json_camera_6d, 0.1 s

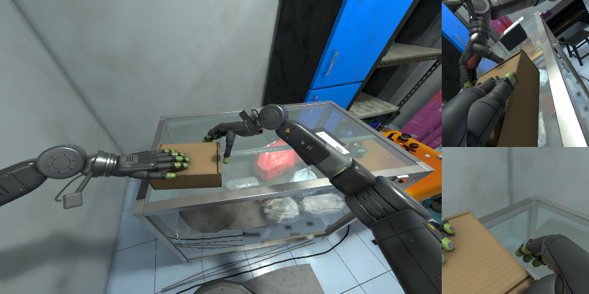R -20 10 522, -49 81 33, -61 -59 54, 96, tips 15 -13 123, 21 105 124, 4 106 126, -13 107 122, -28 104 102. L -184 108 459, 29 61 74, -88 48 -6, 29, tips 55 -104 75, 27 -144 97, 5 -152 103, -18 -145 98, -40 -123 85. Base. Head 8 32. Camera 426, -3 -72 -69
{"right": {"position": [-0.020, 0.010, 0.522], "rotation": [-0.626, -0.062, -0.777, -0.607, -0.586, 0.536], "gripper": 0.096, "thumb": [0.015, -0.013, 0.123], "index": [0.021, 0.105, 0.124], "middle": [0.004, 0.106, 0.126], "ring": [-0.013, 0.107, 0.122], "little": [-0.028, 0.104, 0.102]}, "left": {"position": [-0.184, 0.108, 0.459], "rotation": [0.389, 0.628, -0.674, -0.876, 0.479, -0.059], "gripper": 0.029, "thumb": [0.055, -0.104, 0.075], "index": [0.027, -0.144, 0.097], "middle": [0.005, -0.152, 0.103], "ring": [-0.018, -0.145, 0.098], "little": [-0.040, -0.123, 0.085]}, "base": [0.000, 0.000, 0.000], "head": [0.139, 0.559]}

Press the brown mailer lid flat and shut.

{"right": {"position": [-0.001, -0.009, 0.510], "rotation": [-0.635, -0.091, -0.767, -0.586, -0.590, 0.555], "gripper": 0.096, "thumb": [0.015, -0.013, 0.123], "index": [0.021, 0.105, 0.124], "middle": [0.004, 0.106, 0.126], "ring": [-0.012, 0.107, 0.122], "little": [-0.028, 0.104, 0.102]}, "left": {"position": [-0.189, 0.097, 0.450], "rotation": [0.389, 0.629, -0.673, -0.878, 0.475, -0.064], "gripper": 0.028, "thumb": [0.055, -0.104, 0.074], "index": [0.027, -0.144, 0.097], "middle": [0.004, -0.151, 0.104], "ring": [-0.018, -0.145, 0.098], "little": [-0.039, -0.123, 0.085]}, "base": [0.000, 0.000, 0.000], "head": [0.140, 0.559]}
